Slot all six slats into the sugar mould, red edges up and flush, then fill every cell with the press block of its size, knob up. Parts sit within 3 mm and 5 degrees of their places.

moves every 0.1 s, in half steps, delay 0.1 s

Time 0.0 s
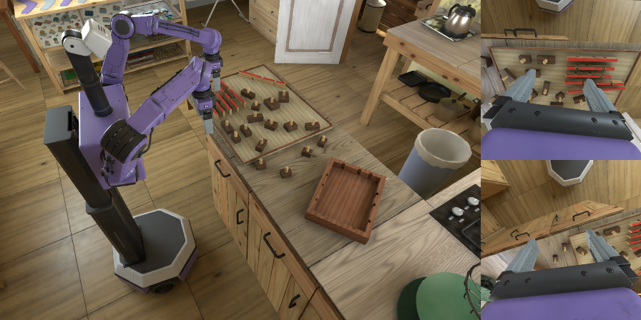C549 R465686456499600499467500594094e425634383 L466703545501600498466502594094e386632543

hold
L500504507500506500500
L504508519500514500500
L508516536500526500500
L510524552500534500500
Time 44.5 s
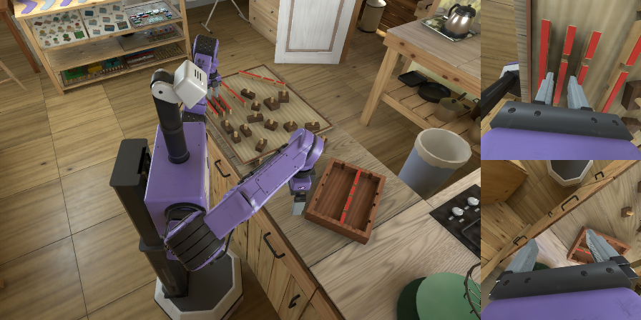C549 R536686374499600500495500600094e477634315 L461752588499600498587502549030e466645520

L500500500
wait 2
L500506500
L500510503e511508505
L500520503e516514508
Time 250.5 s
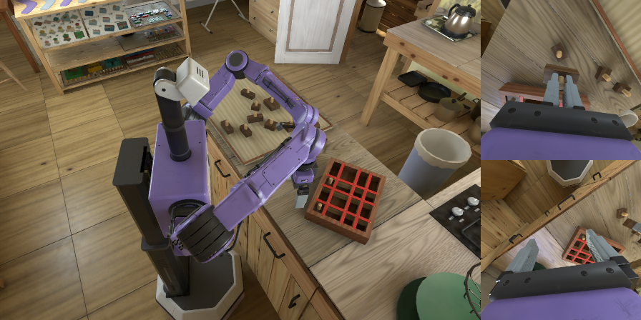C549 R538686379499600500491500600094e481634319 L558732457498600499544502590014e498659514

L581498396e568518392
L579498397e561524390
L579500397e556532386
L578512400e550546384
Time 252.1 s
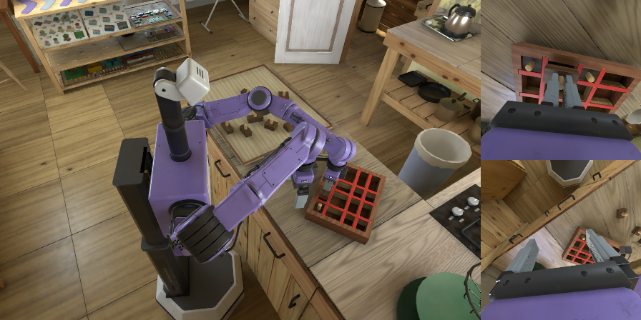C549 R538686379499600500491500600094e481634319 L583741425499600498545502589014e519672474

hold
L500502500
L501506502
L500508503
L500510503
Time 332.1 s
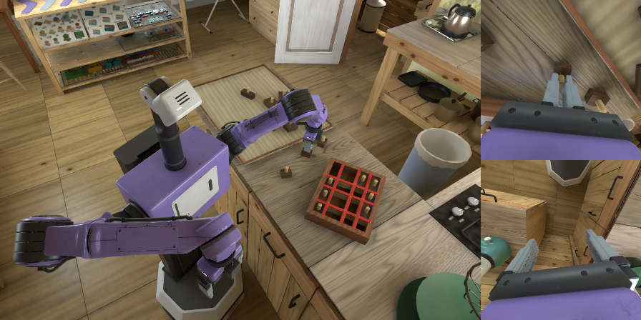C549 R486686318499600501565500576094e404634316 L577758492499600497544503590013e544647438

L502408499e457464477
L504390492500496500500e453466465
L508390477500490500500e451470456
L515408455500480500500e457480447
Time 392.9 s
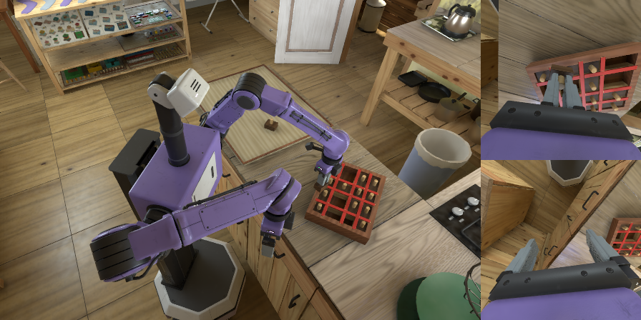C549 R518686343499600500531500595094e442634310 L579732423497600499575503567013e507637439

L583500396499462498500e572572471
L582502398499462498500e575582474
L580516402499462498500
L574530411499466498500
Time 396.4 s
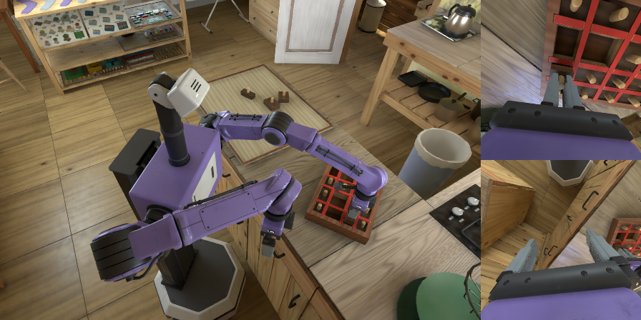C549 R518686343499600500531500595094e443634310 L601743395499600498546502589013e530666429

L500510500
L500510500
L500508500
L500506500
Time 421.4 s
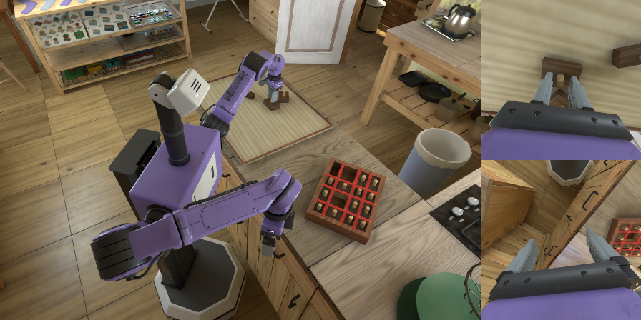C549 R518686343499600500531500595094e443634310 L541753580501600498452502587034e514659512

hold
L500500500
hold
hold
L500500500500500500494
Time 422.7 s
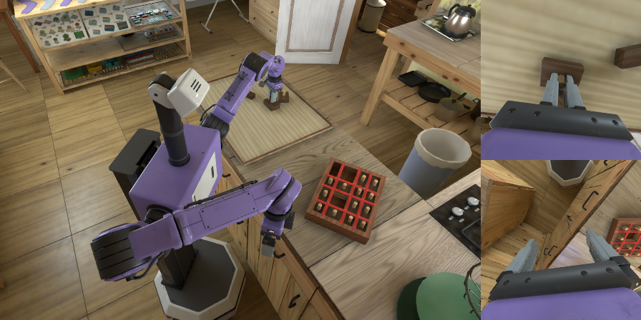C549 R518686343499600500531500595094e443634310 L541754580501600498452502587014e514660512

hold
hold
L500500500500500500495
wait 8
L500476500
L502448499
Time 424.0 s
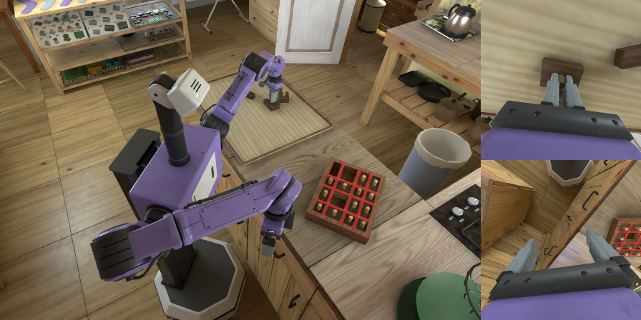C549 R518686343499600500531500595094e443634310 L541754580501600498452502587014e514660512

L503412498
L506390491500502500500
L516396471500506500500
L531418444500512500500
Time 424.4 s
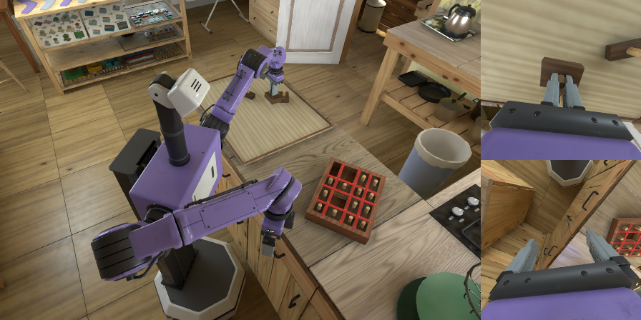C549 R518686343499600500531500595094e443634310 L542740579502600498452502588014e512655509

L547454418498518501500
L557478401498522501500
L561492390498524501500e521466429
L564496386500524500500
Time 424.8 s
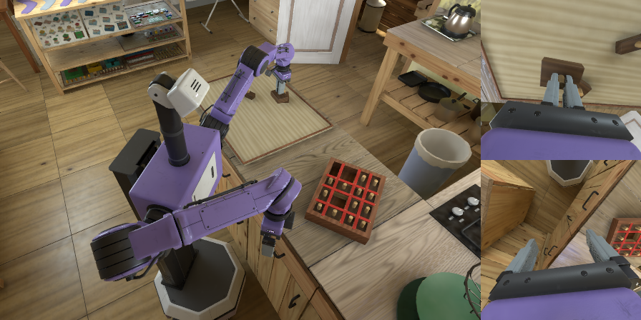C549 R518686343499600500531500595094e443634310 L549732566501600498461502592014e512647500

L562498387500524500500
L560502388500524500500
L561502390498524501500
L563502389497526500500
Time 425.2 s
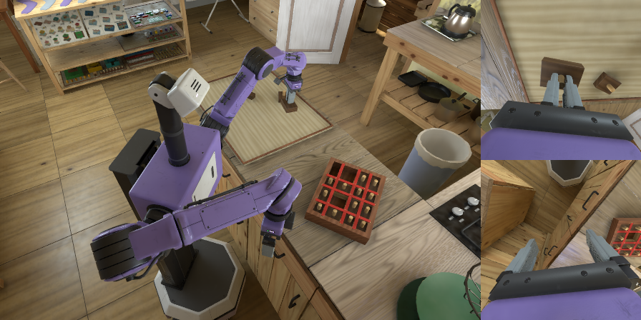C549 R518686343499600500531500595094e443634310 L560732547501600498475502597014e515642487

L565500388497526500500
L562500387499524498500
L562498387500524500500
L561496390500524500500e515502445
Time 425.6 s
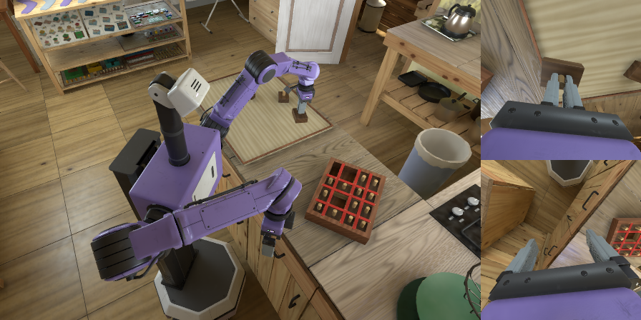C549 R518686343499600500531500595094e443634310 L571732528500600498490502599014e517640478

L563498391500524500500
L563500391499524498500
L563500391499524498500
L564498390497524500500
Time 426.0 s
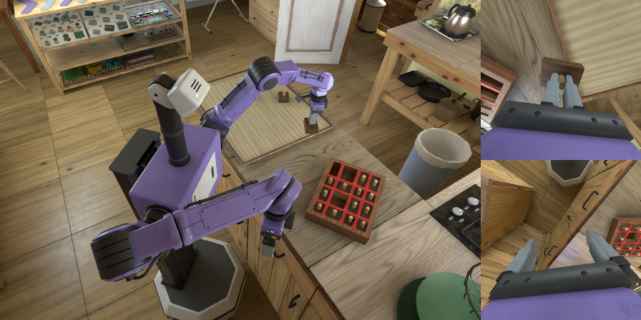C549 R518686343499600500531500595094e443634310 L581732509500600498504502600014e520640469

L563496389498524501500
L565496385500524500500
L565496385500526500500
L564498386499526498500e524528458
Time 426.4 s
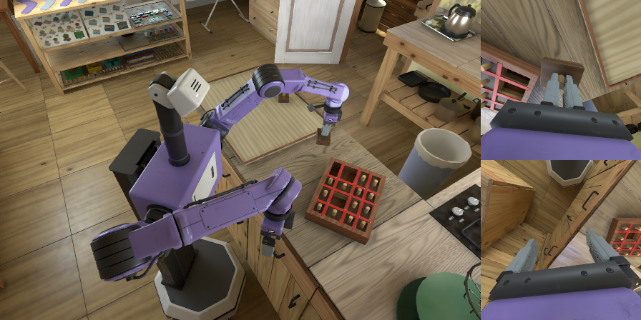C549 R518686343499600500531500595094e443634310 L591732492499600498517502599014e523643462

L562500387499524498500
L563500389499524498500
L561502390500524500500
L558504392500524500500
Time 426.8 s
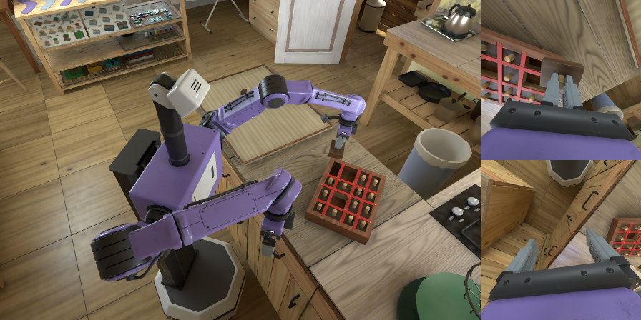C549 R518686343499600500531500595094e442634310 L604732470499600498533502594014e527648455

L553516396499522498500
L549528404499520498500
L534542434499514498500
L517548468
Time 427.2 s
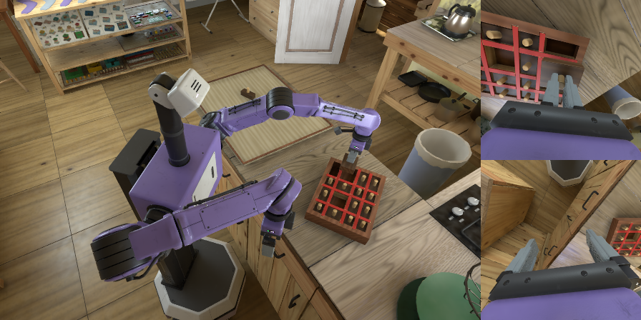C549 R518686343499600500531500595094e442634310 L613735453498600498545502589014e533657450

L505536494
hold
hold
L498500501
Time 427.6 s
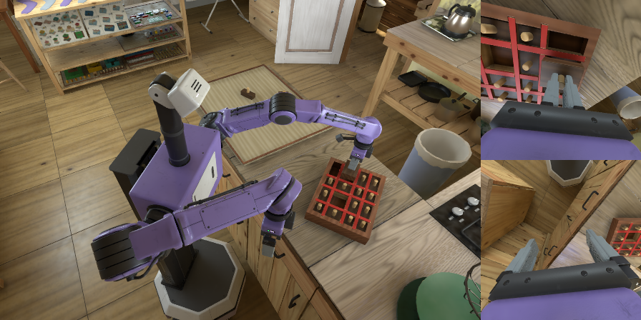C549 R518686343499600500531500595094e443634310 L614740451499600498547503588014e535661449

hold
hold
hold
hold
hold
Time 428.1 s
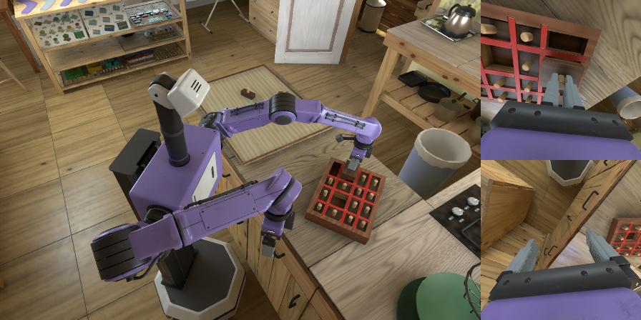C549 R518686343499600500531500595094e443634310 L614741451499600498547502588014e535661449

hold
L500502500
L500504500
L501508502
L503508500
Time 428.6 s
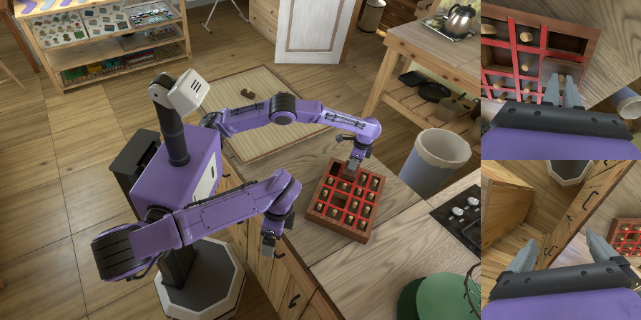C549 R518686343499600500531500595094e443634310 L614741451499600498547502588014e536662449

L502510499
L502510499
L500512500
L500512500
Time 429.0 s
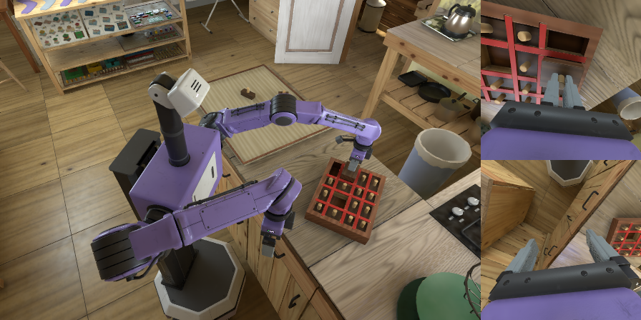C549 R518686343499600500531500595094e443634310 L615743451499600498547502588014e536663449

L500510500
L500508500
hold
hold
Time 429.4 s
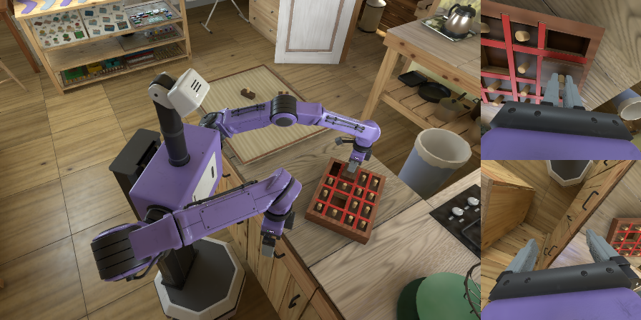C549 R518686343499600500531500595094e443634310 L615745451499600498547502588014e537664449

hold
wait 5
L497502500
L497508500
L499514498
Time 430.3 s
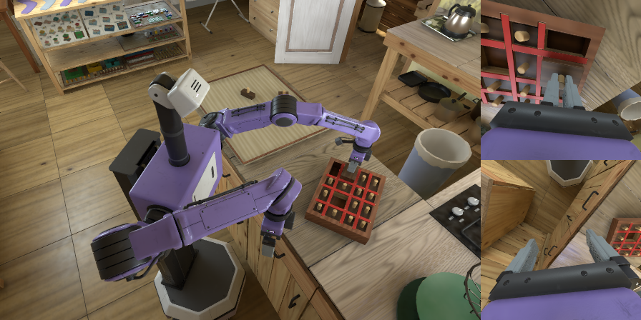C549 R518686343499600500531500595094e443634310 L614745451499600498547502588014e537664449

L500518500
L500520500
L498520501
L498520501
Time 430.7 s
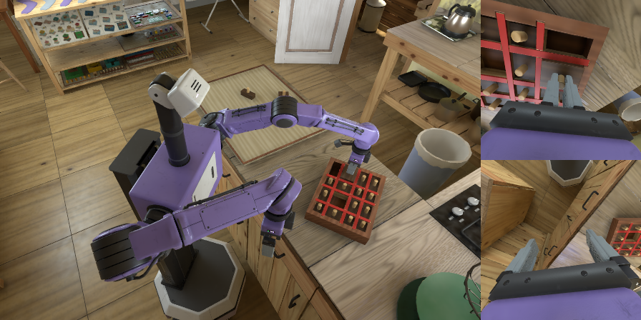C549 R518686343499600500531500595094e443634310 L614748451499600498547502588014e537665449

L500518500
L500516500
L502512499
hold
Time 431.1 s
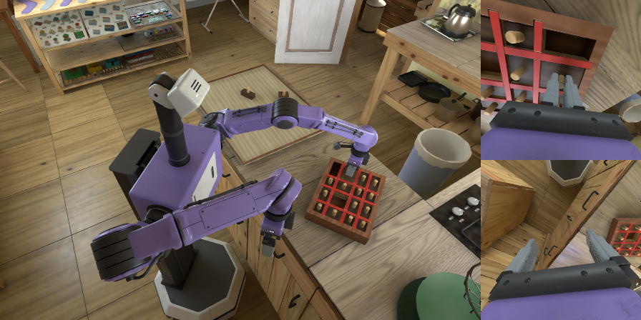C549 R518686343499600500531500595094e443634310 L614752451499600498547502588014e538666448

hold
hold
L497500500500500500520
hold
hold
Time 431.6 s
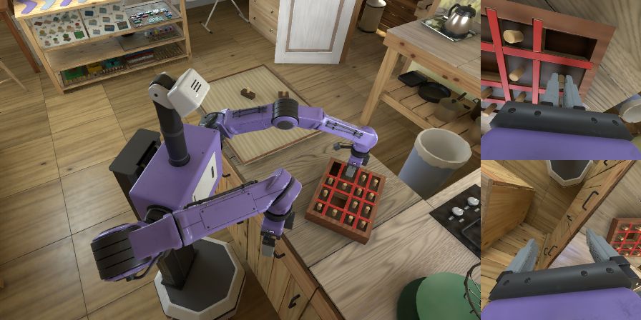C549 R518686343499600500531500595094e443634310 L615752451499600498547502588022e538667448

L500498500
hold
hold
L501476502
L497452507e489478498
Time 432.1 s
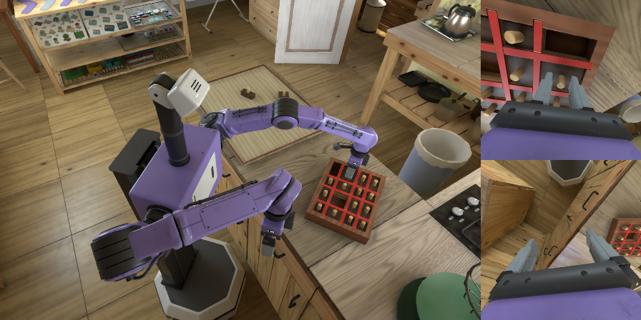C549 R518686343499600500531500595094e443634310 L614752451499600498547502588034e538667448

L485432523
L466430546500502500500
L447450574
L433474592498504501500
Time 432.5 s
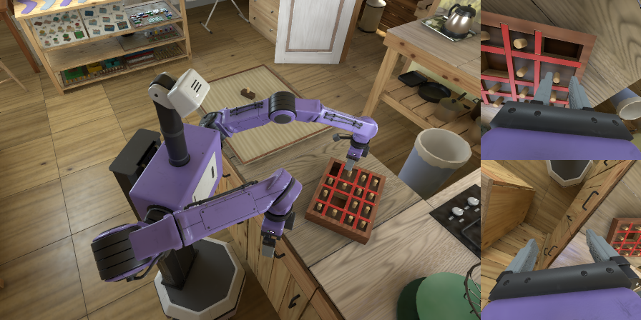C549 R518686343499600500531500595094e443634310 L611741456499600498547502588034e535660449

L427492604
L425496605501504502500
L426498607501504502500e466454534
L423498606501504502500
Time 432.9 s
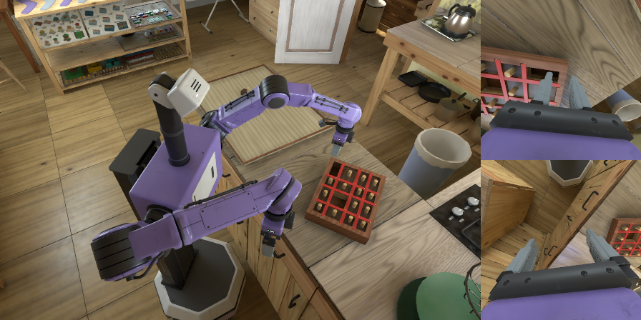C549 R518686343499600500531500595094e443634310 L599739473499600497549503587034e528649455

L425498608501504502500
L423498609
L423498609500504500500
L420498608500504500500
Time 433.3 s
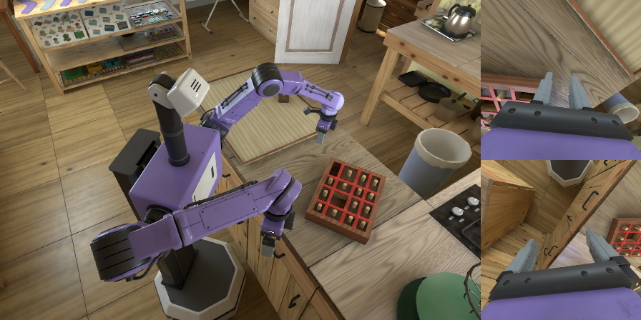C549 R518686343499600500531500595094e443634310 L586739492499600497551503586034e522642462

L422498607
L423498606501504502500e469484546
L423500606
L425500608501504502500
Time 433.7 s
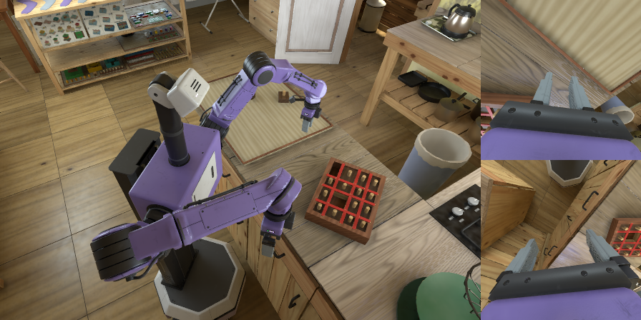C549 R518686343499600500531500595094e443634310 L573739511499600497553503585034e516638472

L425498608
L425498608501504502500e477496543
L425500608e488502535
L425502608501504502500e501510526
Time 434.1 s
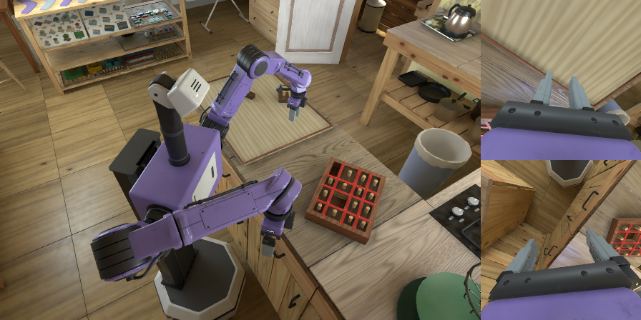C549 R518686343499600500531500595094e443634310 L560739530499600497555503583034e510636481

L426502607e507514527
L427500608502504499500e509518530
L427500608502504499500e510520535
L427500608e505524545
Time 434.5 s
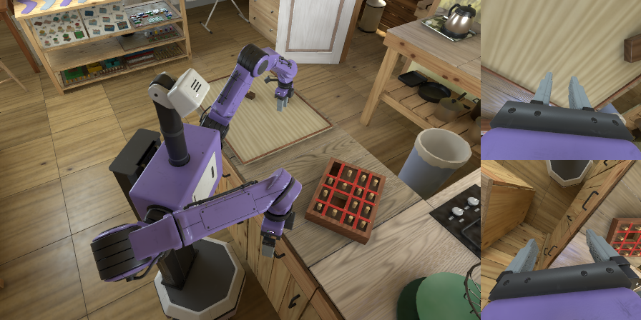C549 R518686343499600500531500595094e443634310 L548739548499600497557503582034e511638487

L426502607501504502500e508530549
L427502608e501532556
L426500607501504502500e503538557
L428498605e497538561
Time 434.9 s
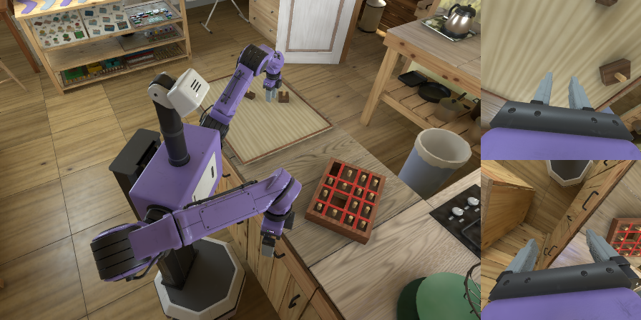C549 R518686343499600500531500595094e443634310 L535739567498600497559503581034e512643495

L428500605502504499500e499546560
L426502607502504499500e490550566
L425502605e490558569
L427502604502504499500e486566569
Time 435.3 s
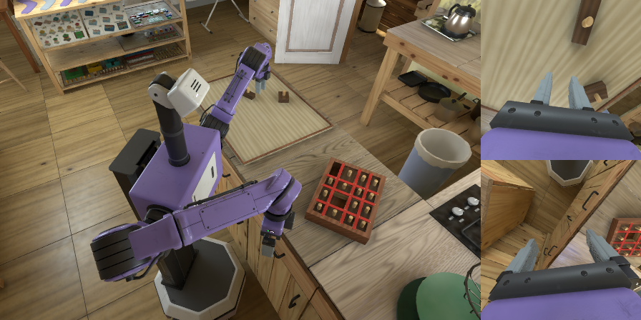C549 R518686343499600500531500595094e442634310 L523739586498600497561503580034e511651506

L428510603e481576573
L434522596503504500500e476586573
L453538568e484572553
L475548537
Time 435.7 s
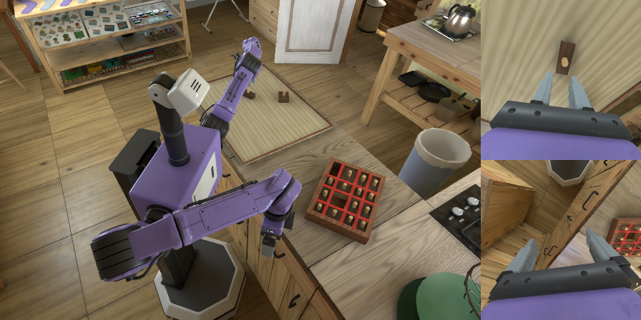C549 R518686343499600501531500595094e443634310 L511741603498600497562503578034e508663519

L492536513
hold
hold
hold
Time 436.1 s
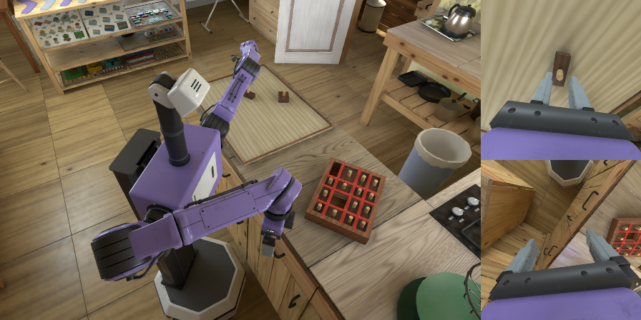C549 R518686343499600500531500595094e442634310 L509747606498600498563503578034e507670523

L500500500
hold
hold
hold
hold
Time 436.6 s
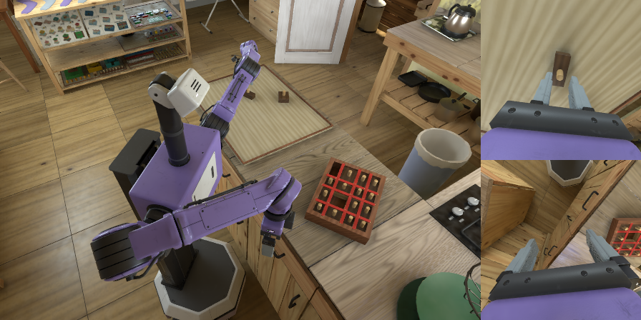C549 R518686343499600500531500595094e443634310 L509747606498600498562502578034e507670523

hold
L499506498
L499512498
L499520498
L499524496
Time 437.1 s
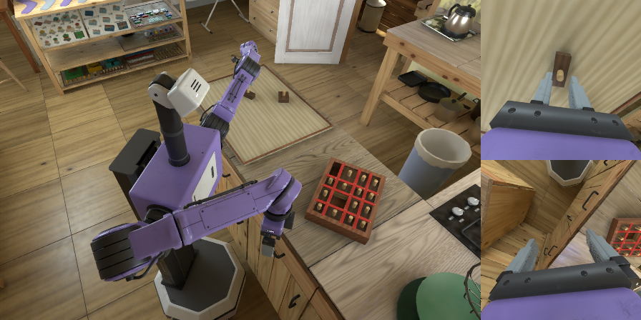C549 R518686343499600500531500595094e443634310 L509748606498600498562502578034e507670523

L499528496
L498528497
L498524497
L499518498
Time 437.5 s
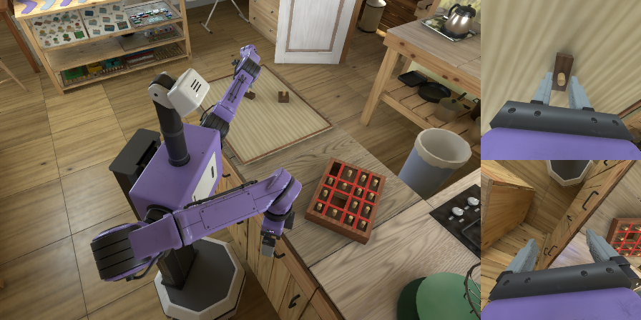C549 R518686343499600500531500595094e443634310 L509753605498600498562502578034e507671523

hold
L500504500
hold
hold
L500500500500500500494
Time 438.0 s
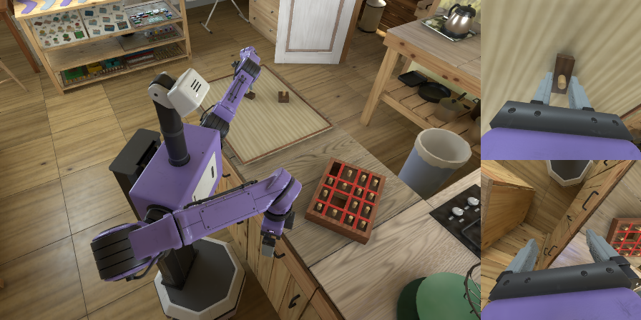C549 R518686343499600500531500595094e443634310 L509755605498600498562502578034e507672524

hold
L500498500500500500494
hold
L500498500500500500494
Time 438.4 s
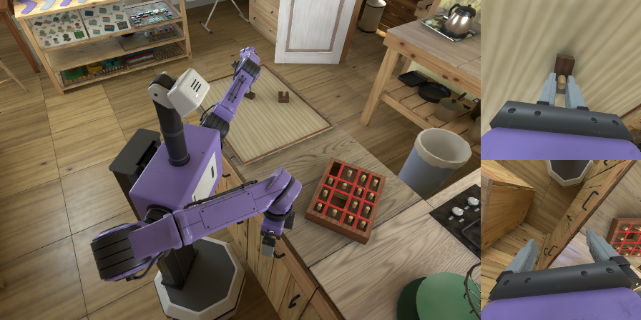C549 R518686343499600500531500595094e443634310 L509755605498600498562503578022e507672524

hold
L499500498500500500494
hold
hold
